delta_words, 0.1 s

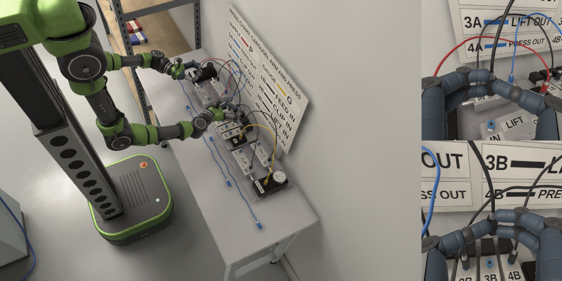R 137 1156 915, 95 13 29, 31 -14 -94, 3, tips 0 -9 127, 12 12 131, -12 11 131. L -39 1155 1147, 99 10 8, 7 8 -99, 3, tips 0 9 126, 12 -10 131, -12 -11 131. Base. Camera 2105, 0 84 54, 100 0 0

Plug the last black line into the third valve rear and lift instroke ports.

R down 9 close 3t500515490i500485491m500485490 L down 9 close 3t500486490i500514491m500515490 B500500500
